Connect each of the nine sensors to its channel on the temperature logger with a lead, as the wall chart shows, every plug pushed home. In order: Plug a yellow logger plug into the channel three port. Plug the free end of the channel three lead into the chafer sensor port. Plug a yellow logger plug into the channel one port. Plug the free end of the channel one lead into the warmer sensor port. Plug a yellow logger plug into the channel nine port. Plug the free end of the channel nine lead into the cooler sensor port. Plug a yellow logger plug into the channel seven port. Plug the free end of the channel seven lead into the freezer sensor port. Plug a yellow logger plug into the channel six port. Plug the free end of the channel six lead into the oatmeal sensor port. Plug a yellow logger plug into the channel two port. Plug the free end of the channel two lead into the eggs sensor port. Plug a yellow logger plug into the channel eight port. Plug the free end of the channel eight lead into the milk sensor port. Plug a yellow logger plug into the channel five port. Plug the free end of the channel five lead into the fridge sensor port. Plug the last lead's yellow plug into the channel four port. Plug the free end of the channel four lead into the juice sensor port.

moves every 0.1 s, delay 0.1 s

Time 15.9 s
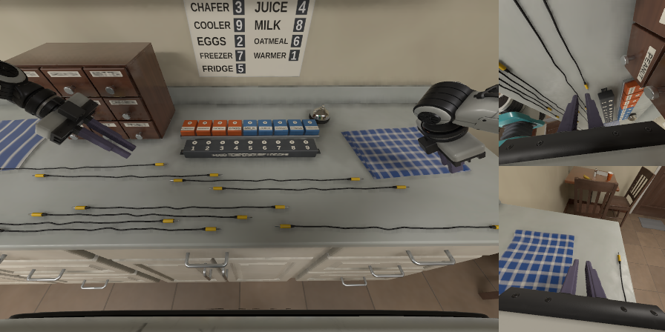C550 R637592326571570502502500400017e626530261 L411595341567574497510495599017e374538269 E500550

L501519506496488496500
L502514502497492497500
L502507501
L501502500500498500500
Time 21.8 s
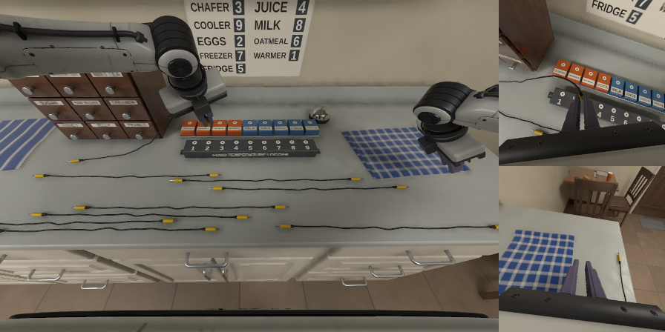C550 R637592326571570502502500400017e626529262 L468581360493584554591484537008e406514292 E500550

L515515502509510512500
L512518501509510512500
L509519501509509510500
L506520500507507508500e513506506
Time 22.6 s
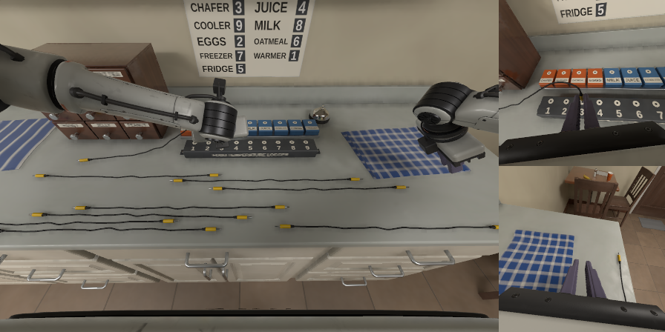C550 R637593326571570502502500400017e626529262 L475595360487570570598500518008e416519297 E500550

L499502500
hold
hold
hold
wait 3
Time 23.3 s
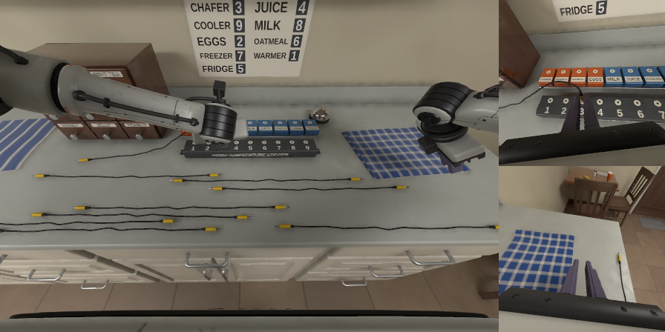C550 R637593326571570502502500400017e626529262 L475595360487570570598500518008e416519297 E500550

L499502502
L498504502
L499505501
L500505500
L500505500
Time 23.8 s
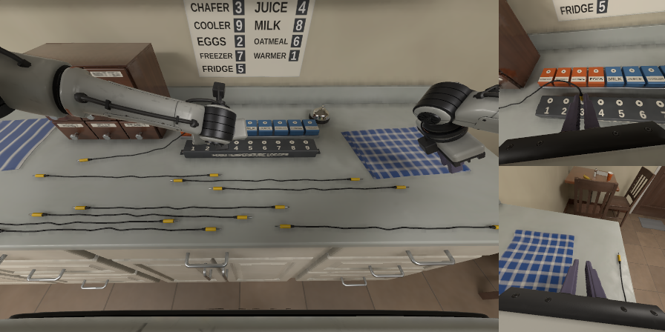C550 R637592326571570502502500400017e626529262 L474597361487570570598500518008e416520297 E500550

L500505500
hold
hold
hold
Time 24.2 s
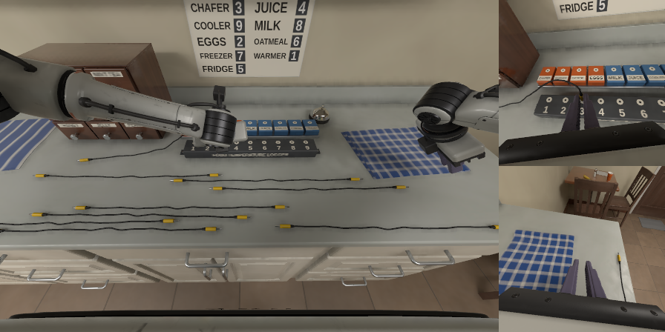C550 R637592326571570502502500400017e626529262 L475598361487570570598500518008e416521298 E500550

hold
L500507500
L500511500
L500513500
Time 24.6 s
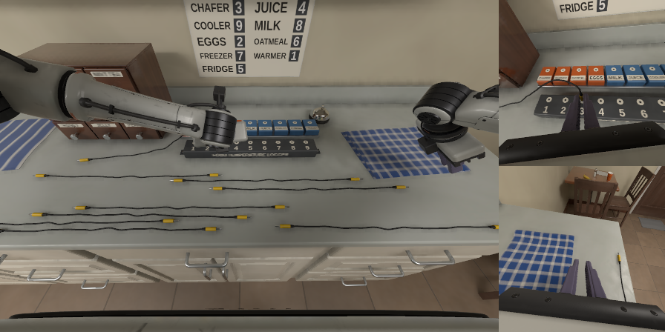C550 R637592326571570502502500400017e626529262 L475599361487570570598500518008e416522298 E500550

L500515500
L500514500498501500500
hold
hold
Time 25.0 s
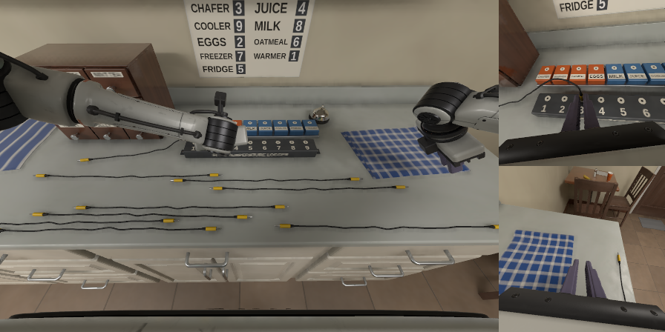C550 R637592326571570502502501400017e626529262 L475601362487569571598500518008e417523299 E500550

hold
hold
L500507500497500500515e501498500
L500504500497500500509e502497500
L500503500e501499500
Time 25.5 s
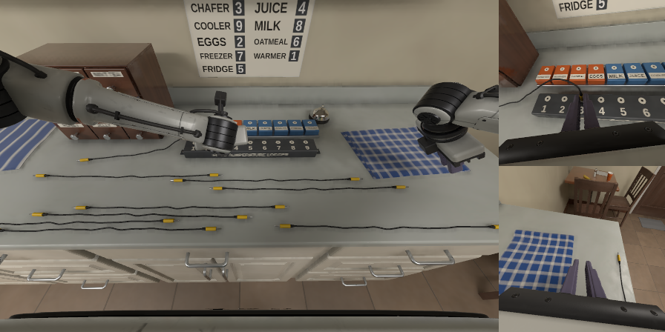C550 R637592326571570502502500400017e626529262 L475600361487570571598501518008e417522298 E500550

L500502499e500499500
L501496494
L501488486
L499481476
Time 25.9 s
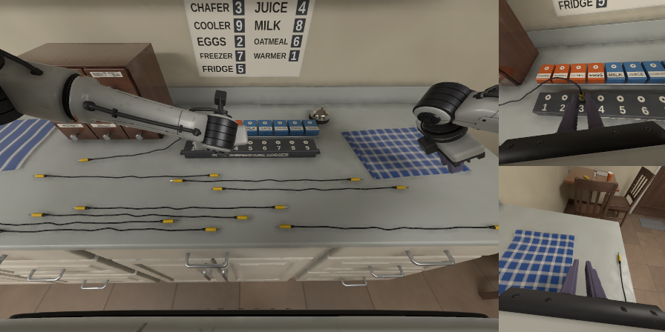C550 R637593326571570502502500400017e626529262 L475598357487570570598500518017e416521297 E500550

L495479468
L487484462499501501500e483484490
L478491461497503503500e477485487
L472497471494507506500e472487484
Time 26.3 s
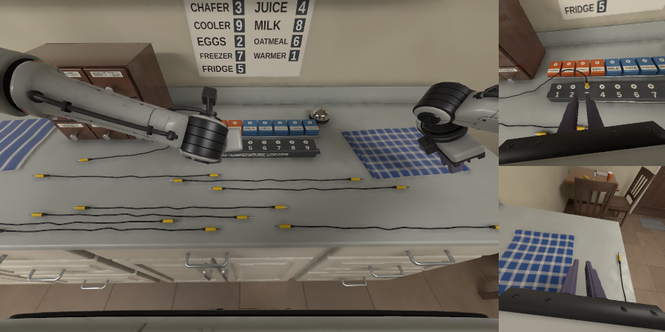C550 R637592326571570501502500400017e626529262 L469591342488571569599502515017e408514293 E500550

L471500483491510509500
L471501491489511511500
L470501495488512511500
L470501497488512511500
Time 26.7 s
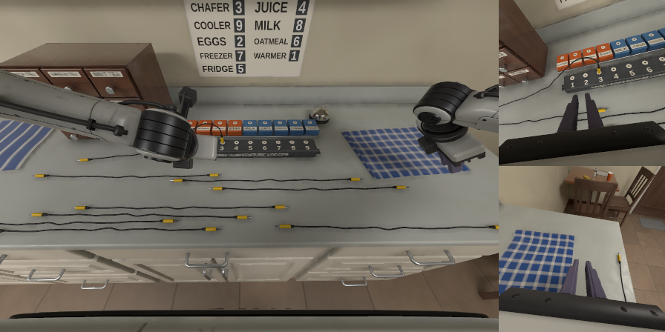C550 R637593326571570502502500400017e626529262 L456591337488579560598518497017e396510285 E500550

L470501498489512511500
L469501500489512511500
L469500502489512510500e486494485
L469499503490512511500
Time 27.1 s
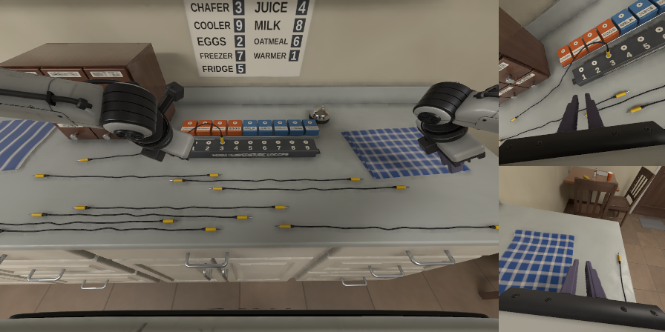C550 R637592326571570502502500400017e626529262 L443592337485586548592530475017e388508278 E500550

L470499504490512511500
L470500504489512511500
L470500504489512511500
L471501504489512511500
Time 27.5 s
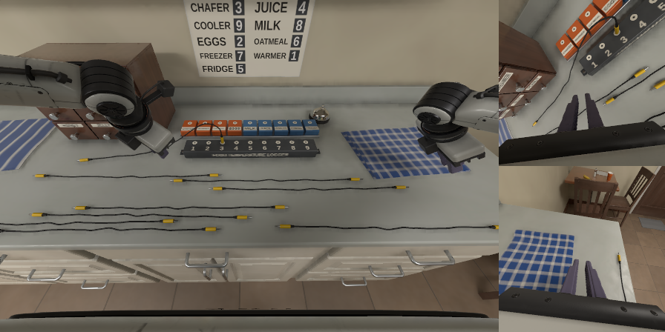C550 R637593326571570502502500400017e626529262 L428592339477591536577539450017e385508274 E500550

L471501505489512511500e496508500
L470501504490512511500
L469501504490512511500
L470500505490512511500
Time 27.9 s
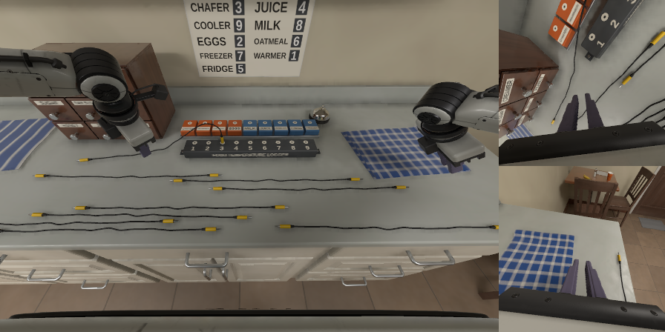C550 R637592326571570502502500400017e626529262 L417592341470591527562541433017e383510274 E500550

L470500505489512511500
L470500505489512511500e500508504
L470500505490512511500
L469501504490512511500
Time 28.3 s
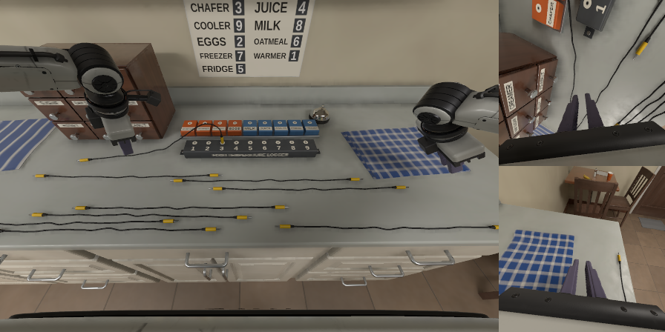C550 R637593326571570502502500400017e626529262 L402592343458589518539536415017e383513275 E500550

L470500504490512511500
L471500504490512511500e500509503
L471500504489512511500
L470501504489512511500
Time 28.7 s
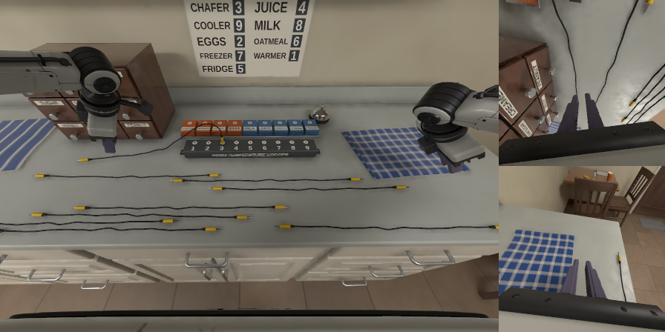C550 R637592326571570502502500400017e626529262 L390592345448584513520527406017e384515276 E500550

L471502504490513511500e498508501
L471505504490512511500e498512502
L472509504490512511500
L475512504490512510500
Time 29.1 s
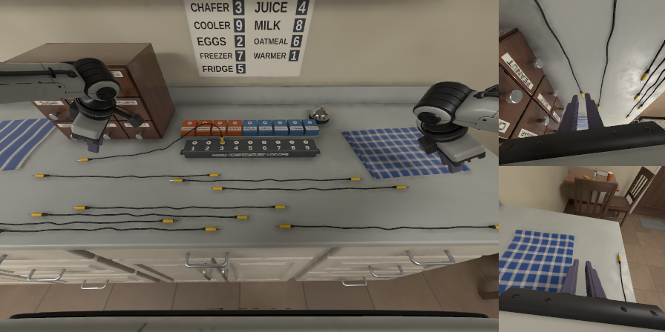C550 R637592326571570502502500400017e626529262 L377594346437577511498512401017e384519278 E500550

L478515503491511509500e499514503
L484516502493508507500e499516503
L490514501496505505500e501510503
L496507501498503503500
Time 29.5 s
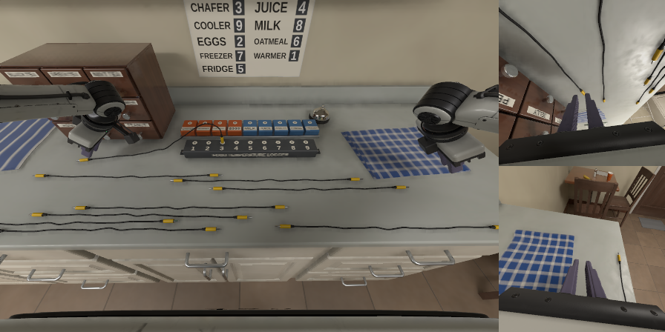C550 R637592326571570502502500400017e626529261 L370601347430571511485500401017e384524279 E500550

L499502501
hold
hold
hold
L490503501501501500505
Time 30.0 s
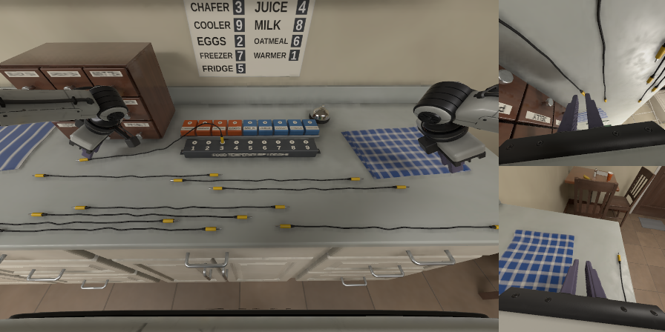C550 R637592326571570502502500400017e626529262 L369601348430570511484500401017e384524280 E500550

L479508501e489511491
L475513501500501499500e489514491
L477515503
L485514503500501500500
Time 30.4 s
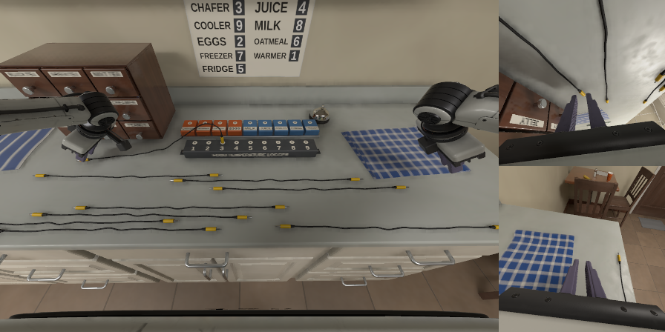C550 R637592326571570502502500400017e626529262 L359607349431571512483500401022e381529277 E500550

L493513501
L498508501
hold
L500501500
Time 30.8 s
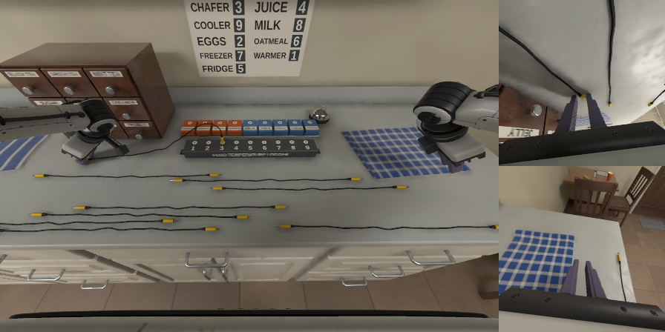C550 R637592326571570502502500400017e626529262 L358610349430571513482500402022e381530277 E500550

L500501500500500500478
hold
hold
hold
hold
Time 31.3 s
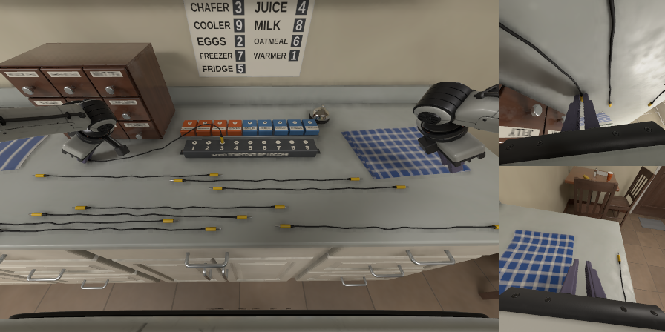C550 R637592326571570502502500400017e626529262 L358610349430570513482500402009e381530277 E500550

hold
hold
L501491497501499498500
L502481494503497497500
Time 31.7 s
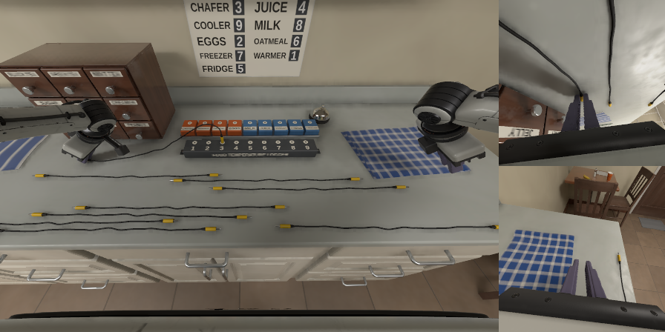C550 R637592326571570502502500400017e626529261 L358608348431571513483501401009e380530276 E500550

L507472492506493494500
L513469491509490491500
L520470491510488490500
L525474491510488490500
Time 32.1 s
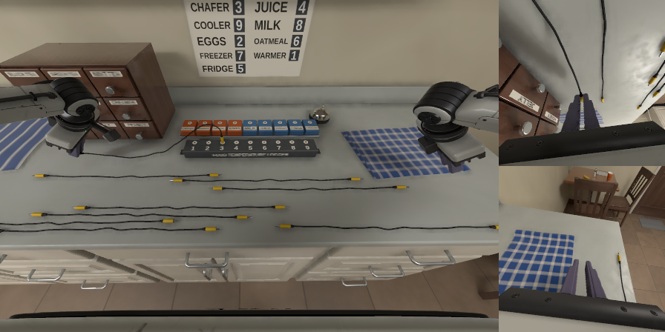C550 R637592326571570502502500400017e626529262 L364596345438577513497515401009e375525269 E500550

L529478491510488490500e497488493
L531481492510487489500e498491495
L533484492509487489500e499495497
L535488493509488489500e499495497
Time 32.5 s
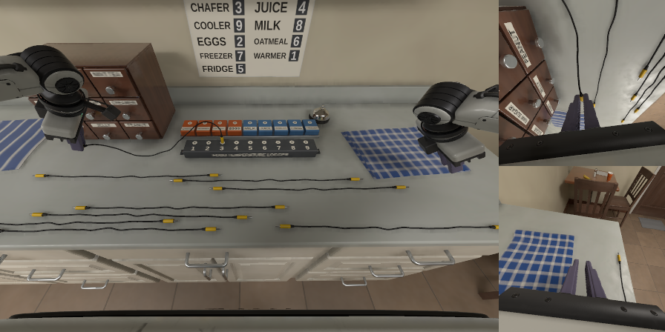C550 R637592326571570502502500400017e626529262 L378587341448584515519529406009e374522267 E500550

L536490494510488490500
L536491494510488490500
L536492495510488489500
L536491496510488489500
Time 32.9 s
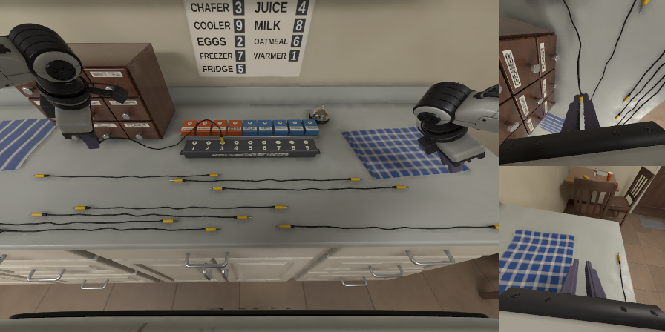C550 R637593326571570502502500400017e626529262 L395582338460589521543539419009e374521266 E500550

L535492501510488489500
L534493508510488489500
L532494515510488489500
L530495520511488489500e509496511
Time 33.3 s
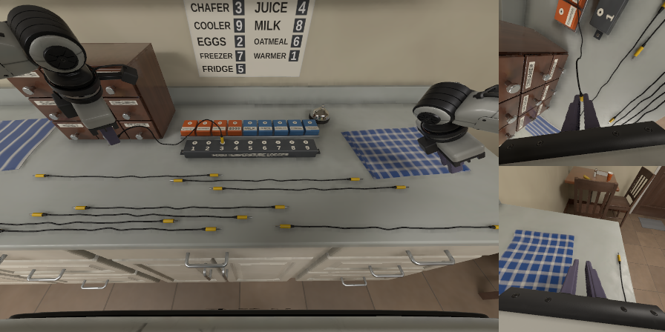C550 R637593326571570502502500400017e626529262 L408579341469591528561542433009e376520269 E500550

L528495525511489489500
L525494528511489490500
L521496529511488490500
L520498530511488489500
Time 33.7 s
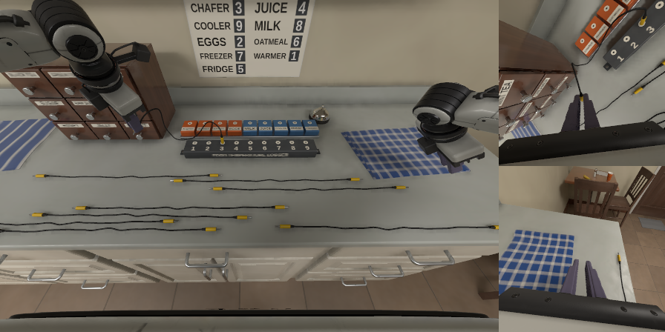C550 R637593326571570502502500400017e626529262 L421577354478589539580539455009e381520275 E500550

L519498531511488489500
L517498530511488490500
L518497530511489490500e511500510
L518498531511489489500
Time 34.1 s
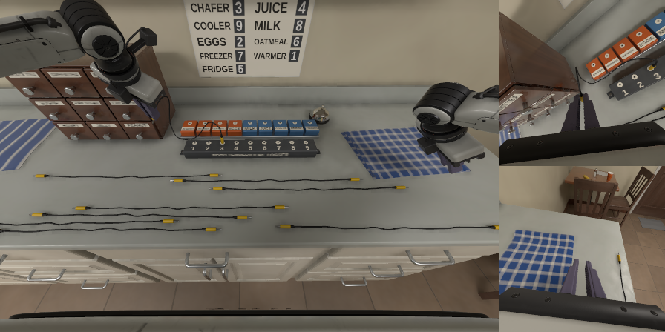C550 R637592326571570502502500400017e626529262 L429576368484585550592531477009e386520281 E500550

L518498531511488489500
L518500530511488490500
L517504530511488490500
L515510529511489490500
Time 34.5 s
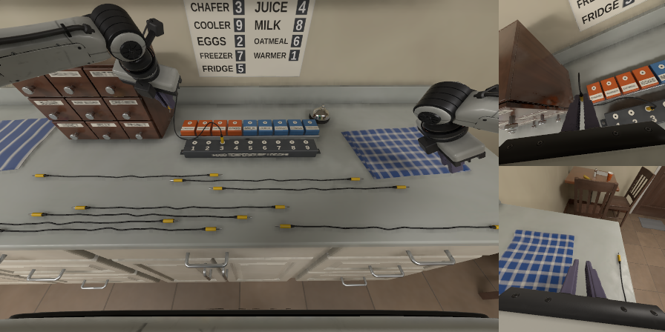C550 R637592326571570502502500400017e626529262 L436577381487579560598517499009e392524286 E500550

L513518524511489489500
L511524519511489490500
L507527511509490492500
L504527505507493494500e501516502
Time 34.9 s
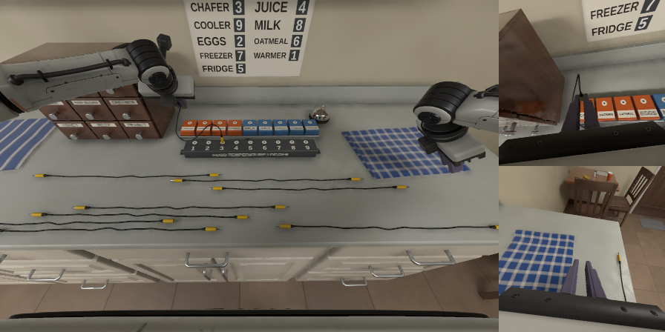C550 R637593326571570502502500400017e626529261 L441588388487572569599503516009e396532290 E500550

Re500501500 L501522502504496496500e499510501
L500516500
L500510500
L500505500
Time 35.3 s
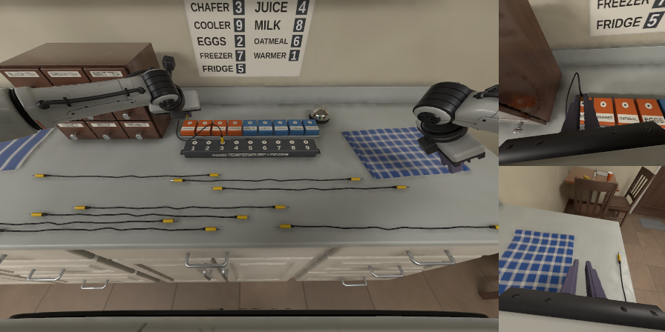C550 R637592326571570502502500400017e626529261 L441594389487570570598500518009e396535290 E500550

hold
L500501499
hold
hold
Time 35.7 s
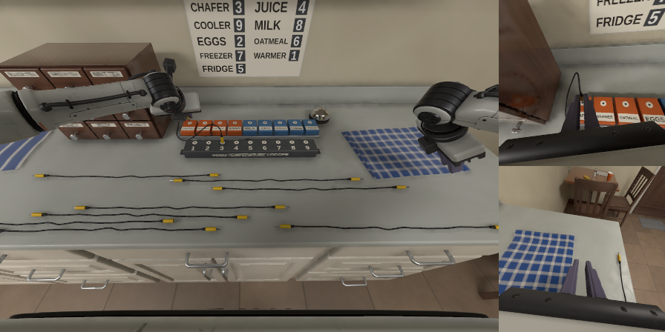C550 R637592326571570502502500400017e626529262 L441594389487570570598500518009e396536290 E500550

L499500500
hold
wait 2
L500502500
L499504500
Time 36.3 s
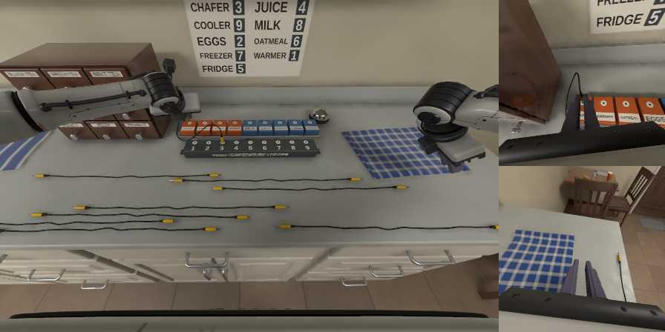C550 R637592326571570502502500400017e626529262 L441595389487570570598500518009e396536290 E500550

L499505500
L499505500
L500505500
L501505500
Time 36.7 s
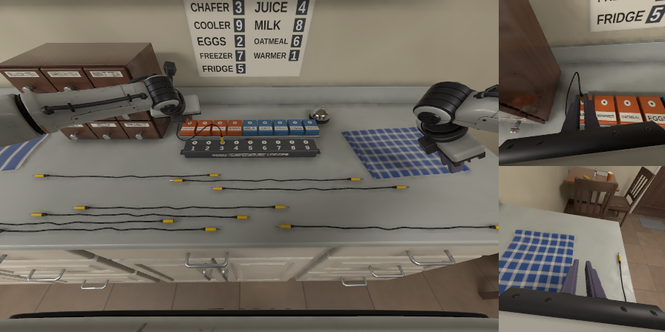C550 R637592326571570502502500400017e626529262 L440597389487570570598500518009e396537290 E500550

L500505500
hold
hold
L499506500
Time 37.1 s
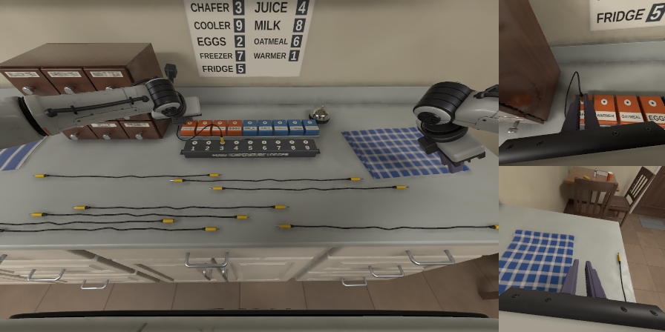C550 R637592326571570502502500400017e626529262 L440597389487570570598500518009e396537290 E500550

L499510499
L499513499
L500514499
L500514499
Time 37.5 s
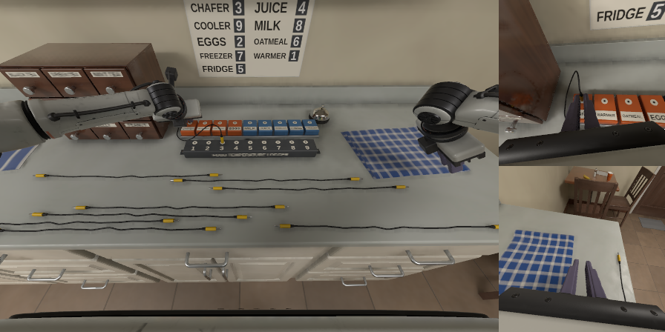C550 R637592326571570502502501400017e626529262 L440600389487569571598500518009e396539290 E500550

hold
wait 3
L500506499498500500514
L500503499498500500508
L500502499
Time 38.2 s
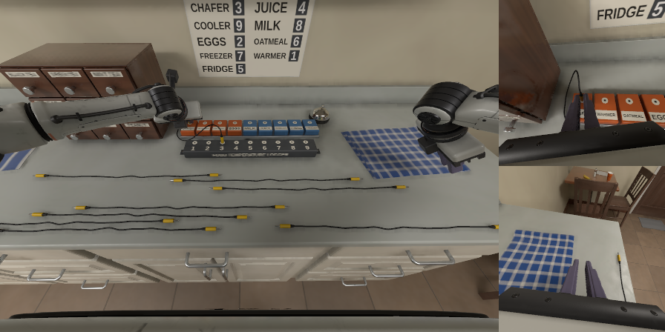C550 R637592326571570502502500400017e626529262 L440600389486569571598500518009e396539290 E500550

L500501499
L501494496
L502484492e496489498
L502475487e492484496
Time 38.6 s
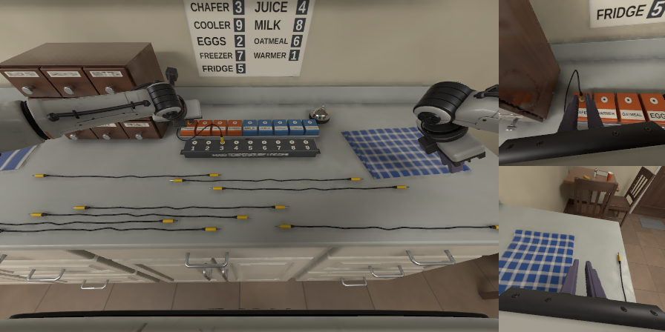C550 R637593326571570502502500400017e626529261 L441597387487570570598500518017e395537289 E500550

L503468483e490482493
L503461480499501500500
L502456478497502502500
L495462478493506505500
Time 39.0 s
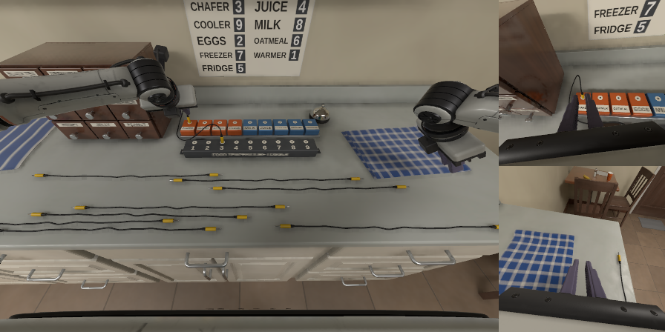C550 R637592326571570502502500400017e626529262 L442578377487572569599503515017e391528286 E500550

L488472480490510508500
L479484482488511509500
L472494483488511510500
L470501484488511510500e487493487
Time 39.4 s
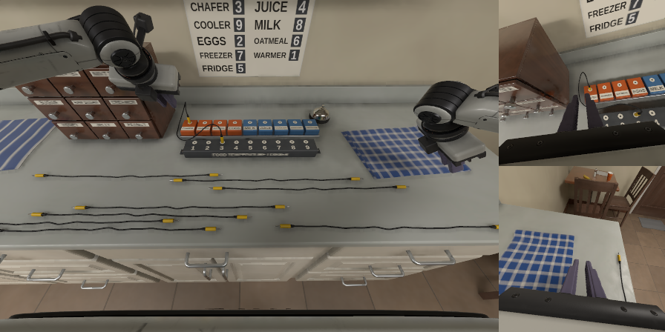C550 R637592326571570502502500400017e626529261 L433572370488580559599516499017e385523280 E500550

L470504484488511510500e489493488
L470506485488511510500
L470506486488511510500
L470507487488511510500
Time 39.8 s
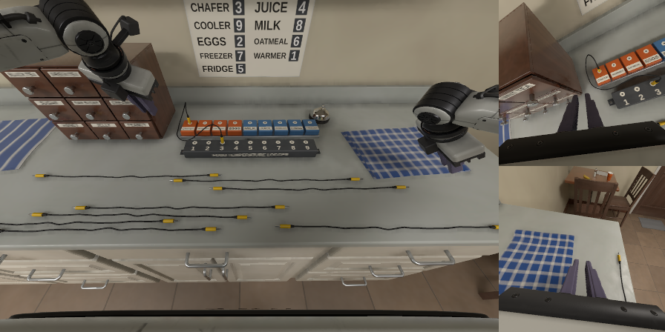C550 R637592326571570502502500400017e626529262 L418575362484588545592530476017e381521276 E500550

L469508486488511510500
L469508486489511509500
L469508486489511509500
L468508486488511510500
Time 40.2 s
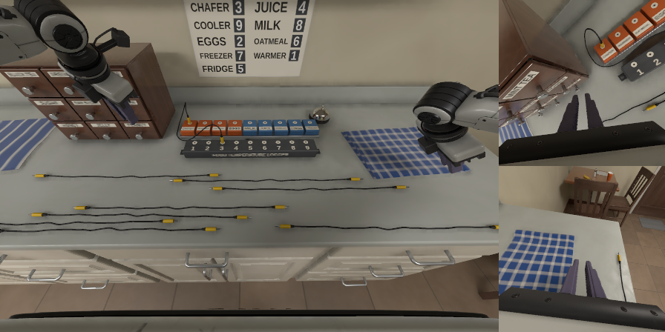C550 R637592326571570502502500400017e626529262 L405579356478592533582536455017e378522272 E500550

L468507487488511510500e497496495
L470507487489511510500
L470508486489512510500
L469509487488511510500
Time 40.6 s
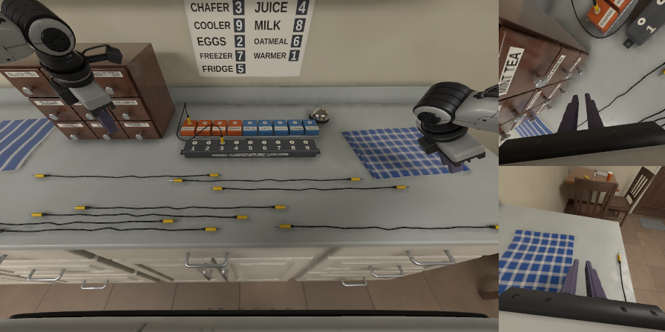C550 R637592326571570502502500400017e626529262 L391582350469593521566537435017e376521270 E500550

L469508487488511510500
L470508487489511510500
L469508486489511510500
L469508486488511510500
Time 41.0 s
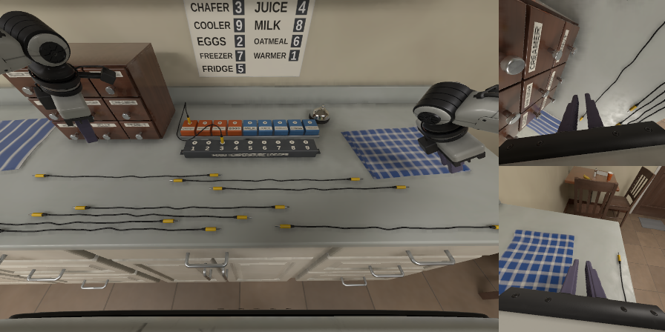C550 R637592326571570502502500400017e626529262 L377585344458590511548533419017e375523269 E500550

L469508487488511510500
L469508487489511510500e497500496
L469509486489511510500
L470509486489512510500
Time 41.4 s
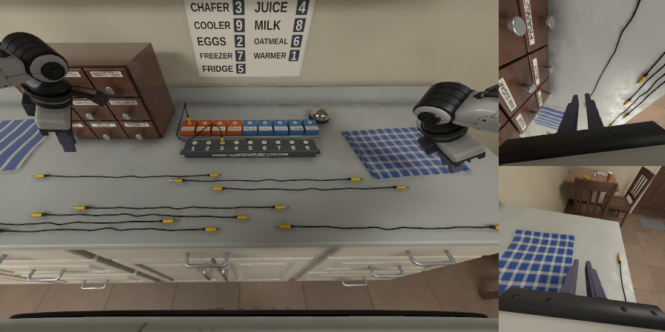C550 R637592326571570502502500400017e626529262 L364589339446584504529523407017e373523267 E500550

L470510487488511510500
L471512488488511510500
L472514489489511509500
L475517491490510509500
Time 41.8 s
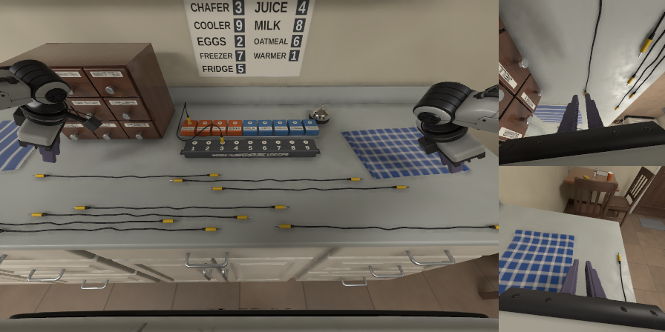C550 R637593326571570502502500400017e626529261 L352594334436577500512510401017e371526264 E500550

L480518494491509508500
L487517497493507506500
L493513499496504503500
L497507500499502501500
